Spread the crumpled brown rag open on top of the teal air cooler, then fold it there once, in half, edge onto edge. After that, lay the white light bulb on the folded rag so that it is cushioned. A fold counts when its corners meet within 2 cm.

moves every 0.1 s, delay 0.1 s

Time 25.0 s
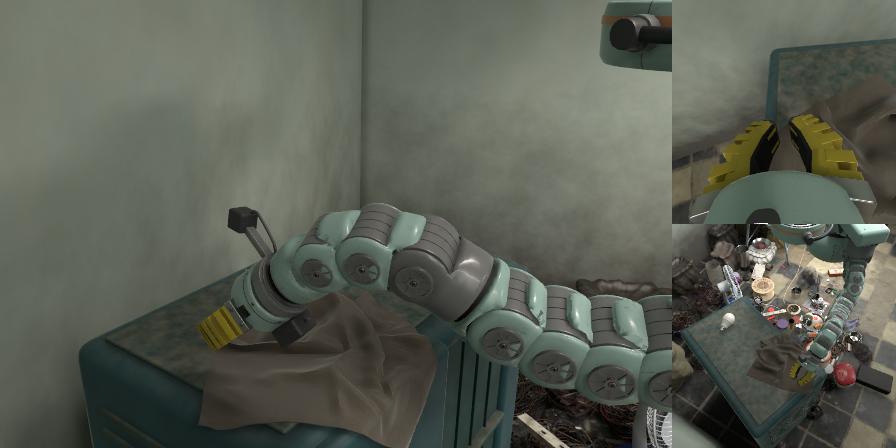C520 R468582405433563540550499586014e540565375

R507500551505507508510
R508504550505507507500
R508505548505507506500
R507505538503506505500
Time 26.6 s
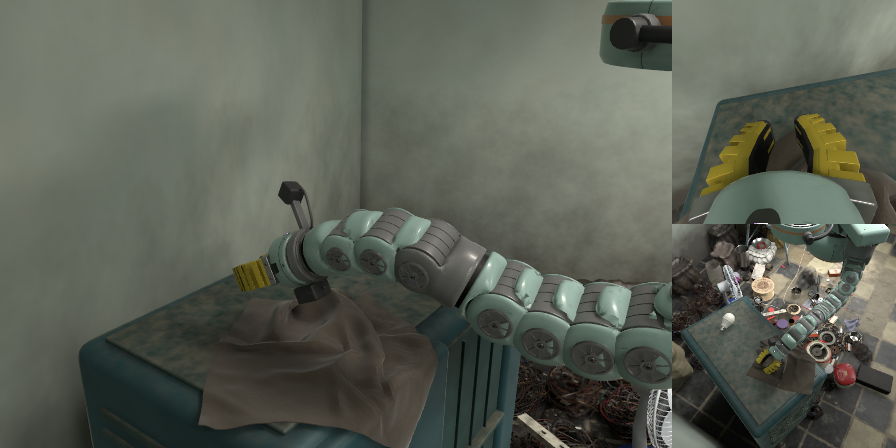C520 R473582439431545557563500577025e545571391

hold
R500500501499500500500
hold
R500499500
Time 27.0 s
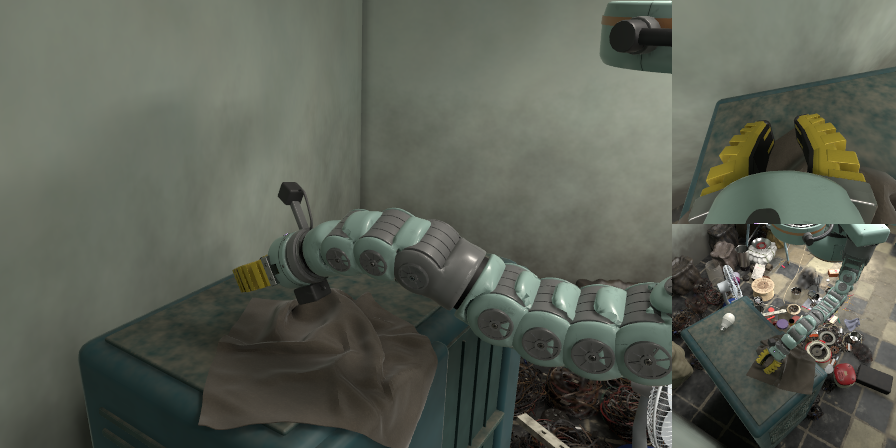C520 R473582439431546557564500577025e544572392

hold
R500501500
hold
hold
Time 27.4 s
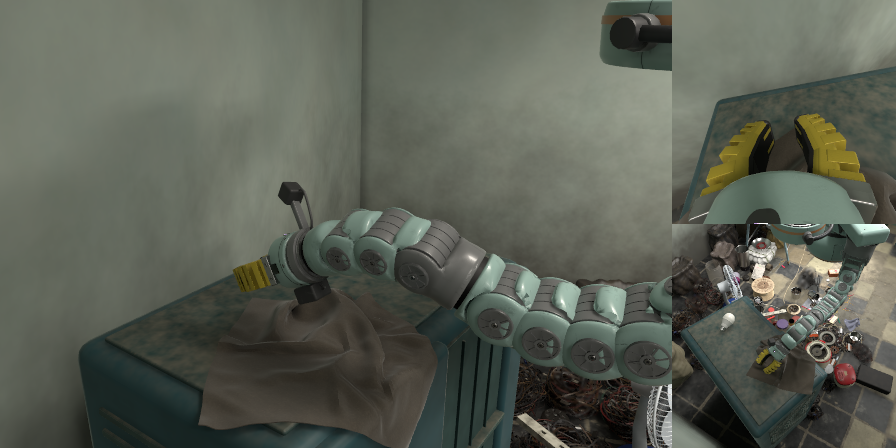C520 R473583439431546557564500577025e544572392

hold
Re503499504
hold
R501494500500500502500e507492505
Re507489505
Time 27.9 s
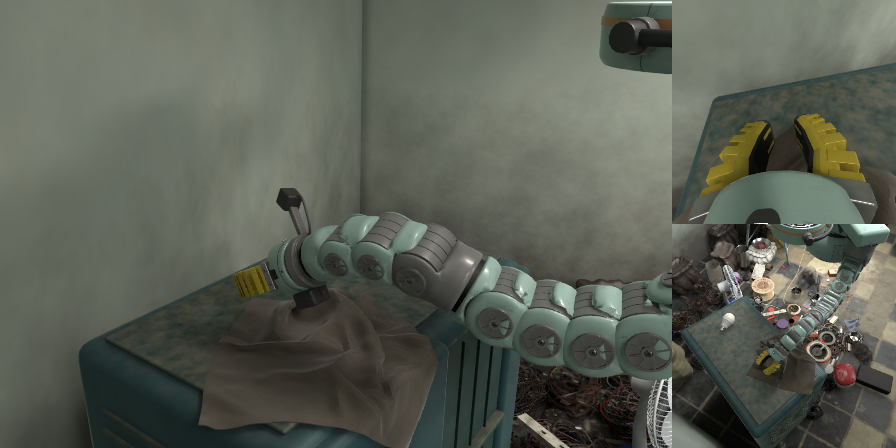C520 R472585439432547556564499577025e544573393

R501489499e507486506
Re506488506
hold
R500501501e503492506
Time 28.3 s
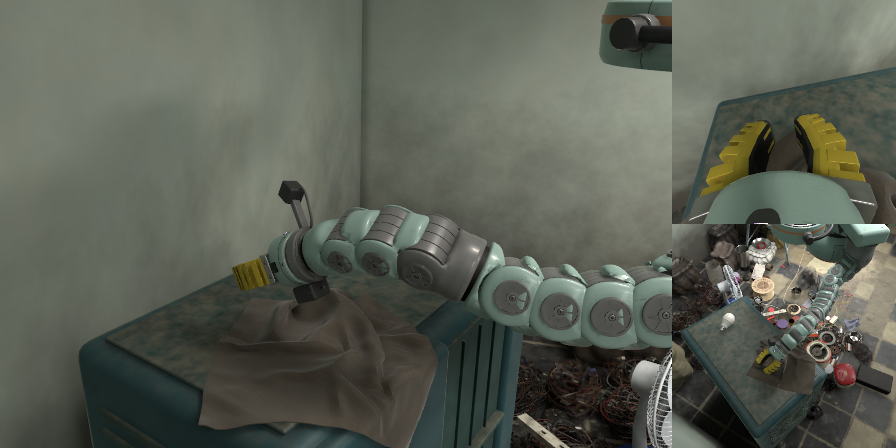C520 R473582439431545557564499577025e547568394

Re504488508
Re504488508
R500500499e504490506
R501503501498498498500e504485511
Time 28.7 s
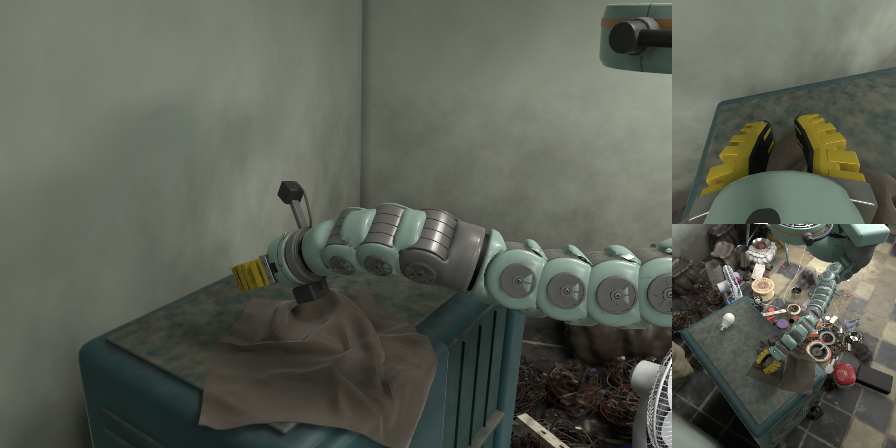C520 R473582439431545557564499577025e548564397

R503506503496497496500
R506513506495495493500
R508519507493493490500
R509520508492493490500
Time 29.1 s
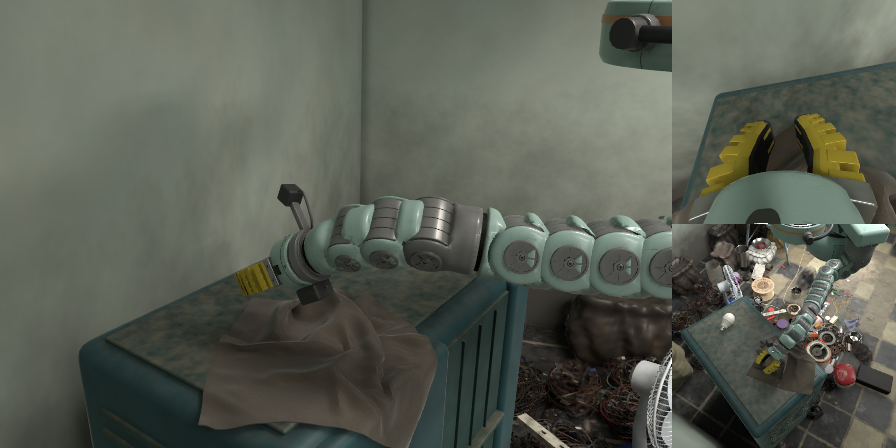C520 R474587440432553551559499581025e550555404

R509516508494495492500
R506514504496496495500
R503514501497498497500
R500514500
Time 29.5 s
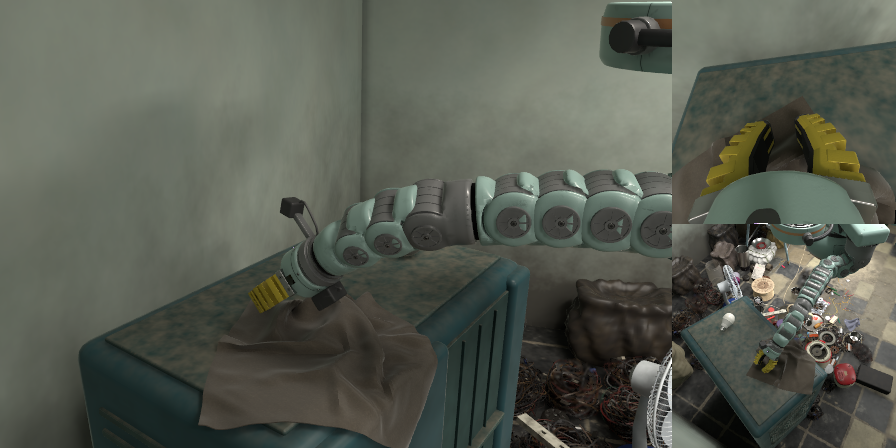C520 R478593443435563542554499584025e549550408

R500514500
R500511500
hold
R501502500
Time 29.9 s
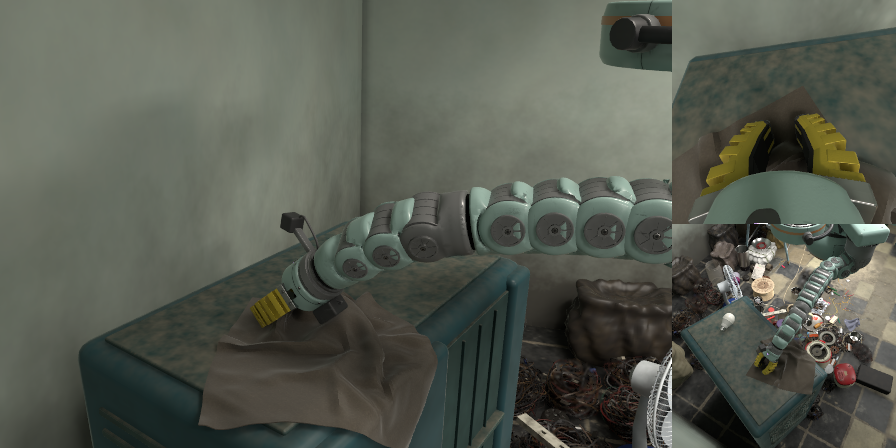C520 R477599443435564541553500584025e549554408

hold
hold
hold
R503502510501502501500
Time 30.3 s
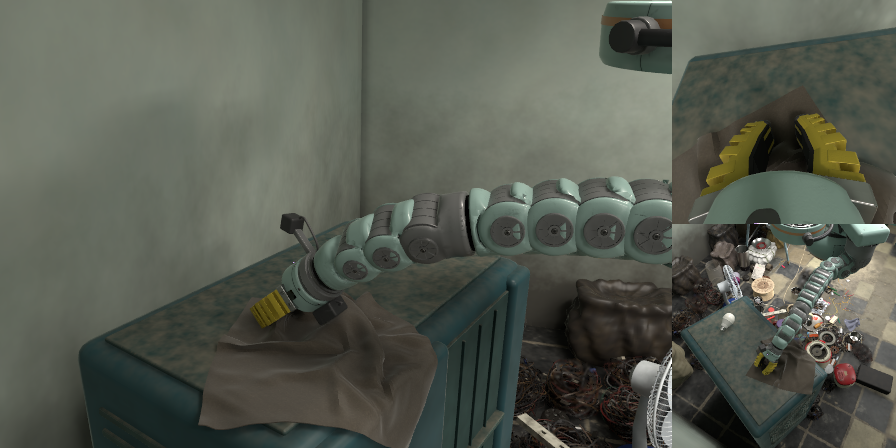C520 R477599443435564541554500584025e549554408

R505502522503505503500
R508502530503507505500
R509502532504508505500
R512503534504509505500
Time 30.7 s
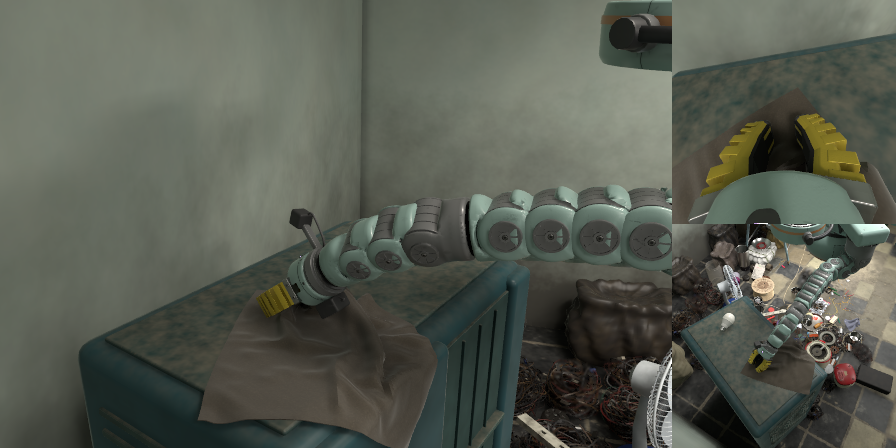C520 R479598453435559548560500580025e550556411

R513503532504508505500e506515508
R516503532504508504500
R519503532504509503500
R520503530503509503500
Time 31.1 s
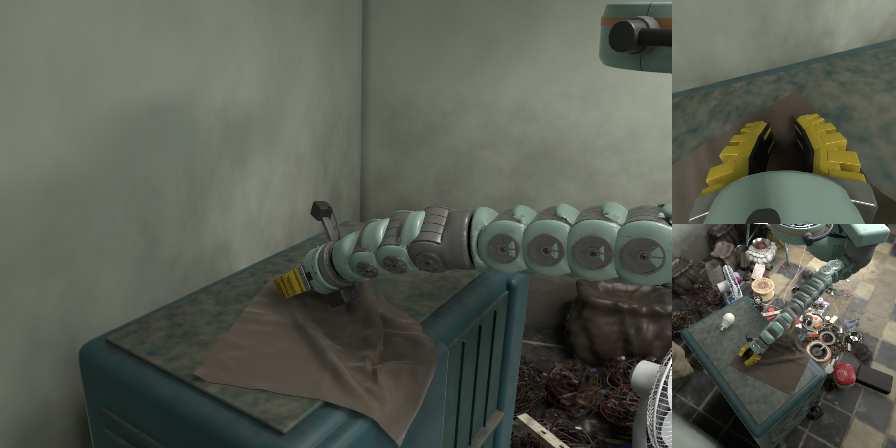C520 R485598466438552559569500573025e552562414

R521503529502508502500
R522503528502508501500
R523503527501508501500
R523501524501507501500
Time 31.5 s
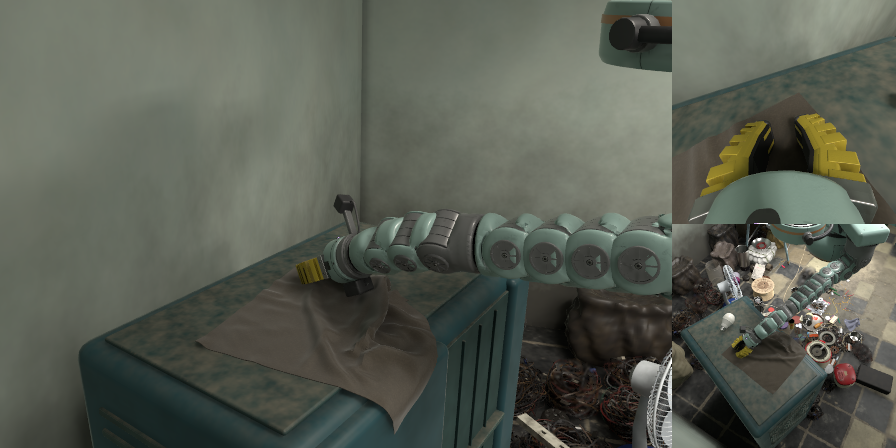C520 R493598478444548568577500564025e555566418

R522498521502507501500
R515490511504504502500
R508481500504502503500
R505476494505501504500
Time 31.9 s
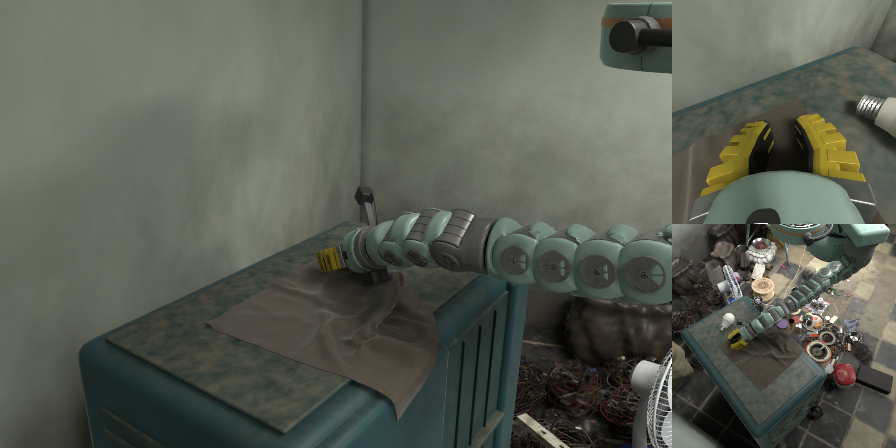C520 R501595485448544573581499558025e559569420

R507475491503501502500e508504489
R512474483497502498500
R517471476493503495500
R519471471490503493500
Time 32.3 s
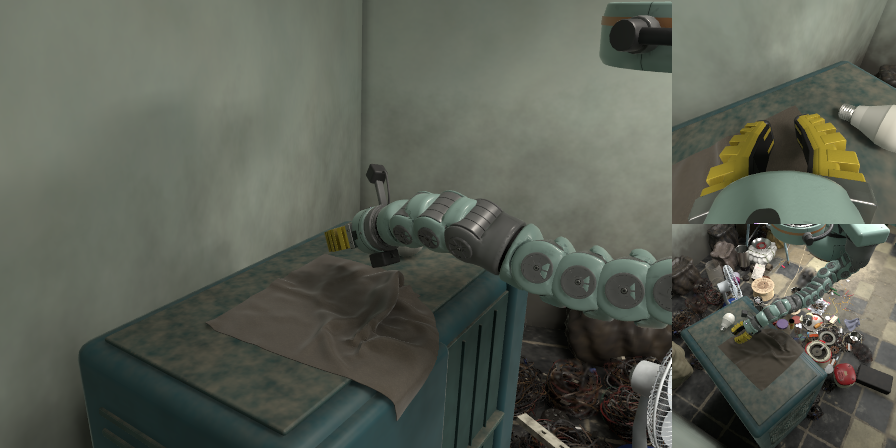C520 R506583477450546574583500556025e563570412

R520470470489504492500
R517475474489503493500
R512482479492502494500
R507490489495502496500
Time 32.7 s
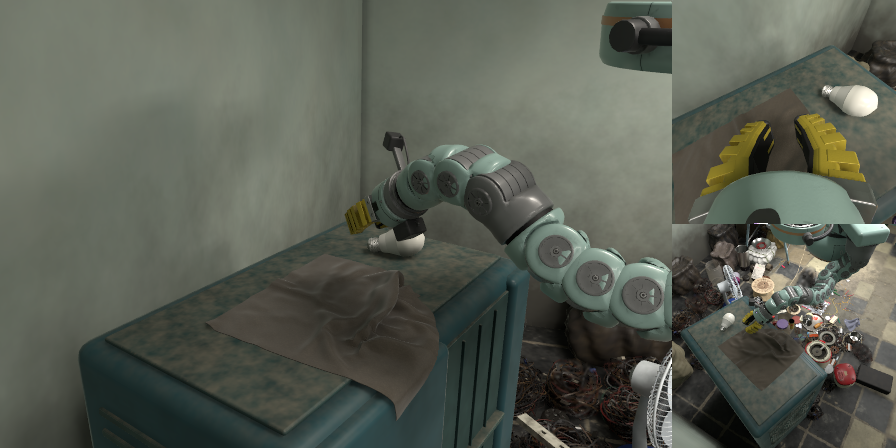C520 R514572466457560568585500553025e561562405

R501496495
hold
hold
R493505496501497500508
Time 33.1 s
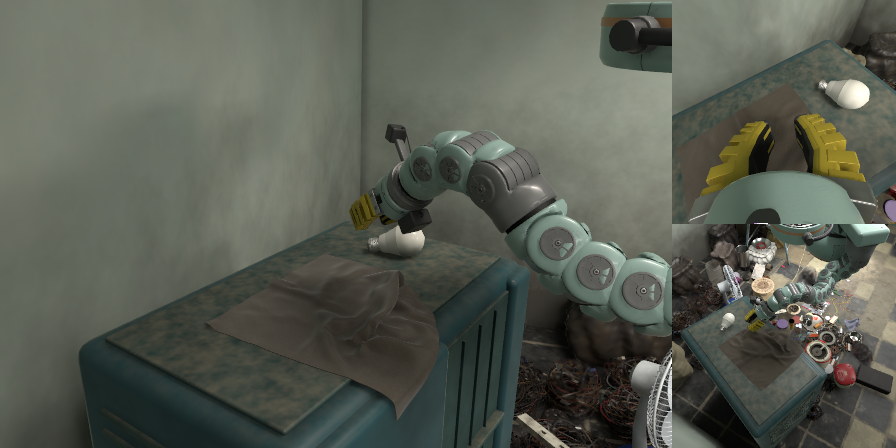C520 R514571465459562567585500552025e560560404

R486511491501493500523
R478518486501488501500
R472522482501486501534
R468525480501484501500
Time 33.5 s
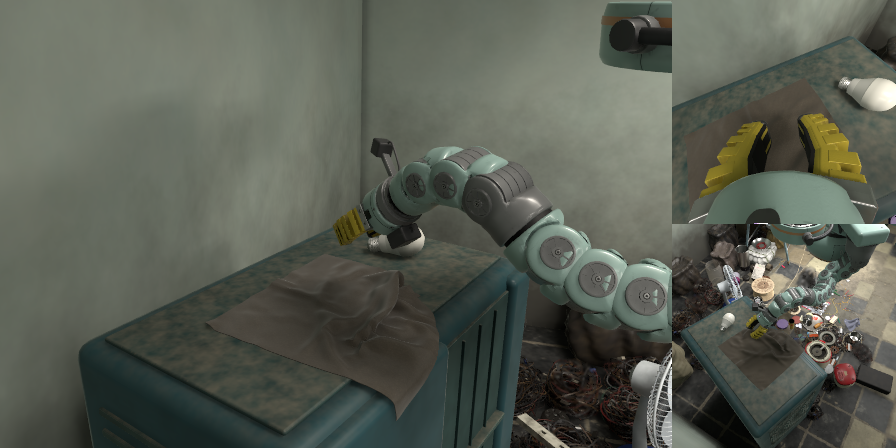C520 R505578459449561561576500565041e560564403

R466525479500484500520
R468525479499485499500
R472523479498487498500
R480520484498491498500e498494510
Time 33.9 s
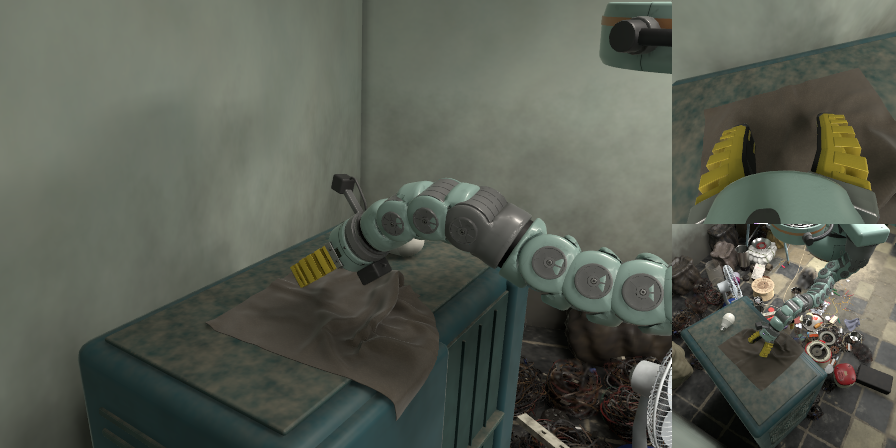C520 R493588452439562550563499578062e560566405

R488516490498494499500e501493510
R496515496e503496508
R499514498e503499505
R500513499e502501503
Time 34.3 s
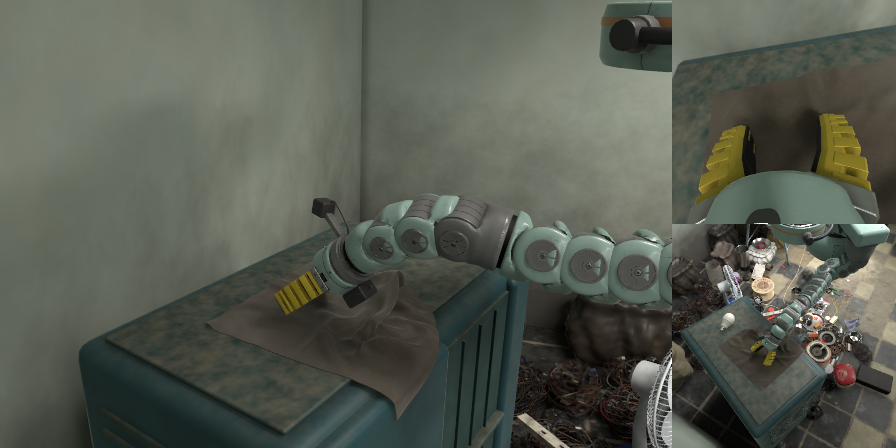C520 R488596448437564544557499582062e559564409

R500513499e501502503
R500507501e501501502
hold
R501501500499500499497
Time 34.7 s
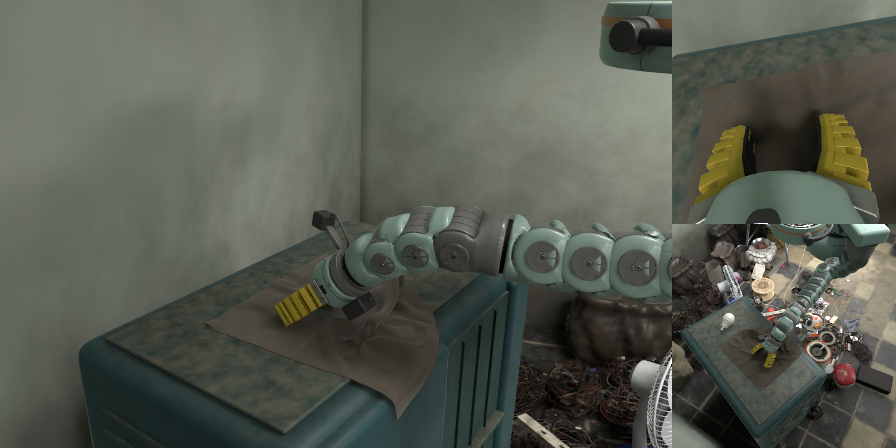C520 R488599448437564544557500582062e560565409

hold
R500502500500499500500
R500502500500499500496
R501502499500500500490
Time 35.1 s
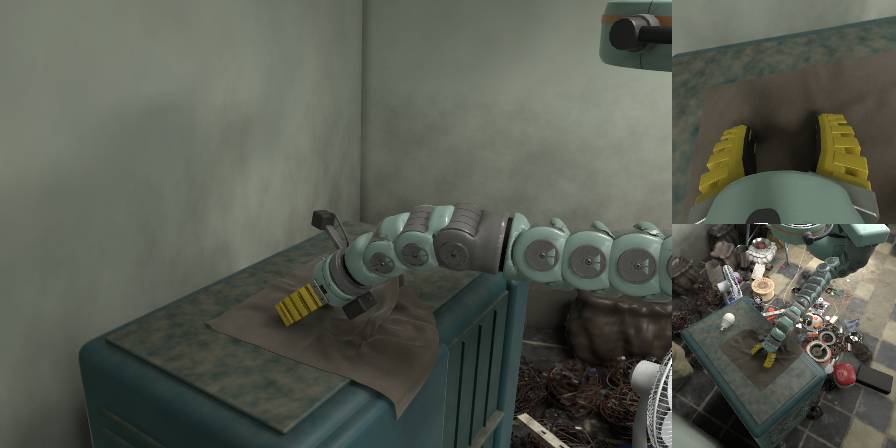C520 R488599448437564544556499583060e560564410

R501502499499500500505
R501502499499500500506
hold
hold
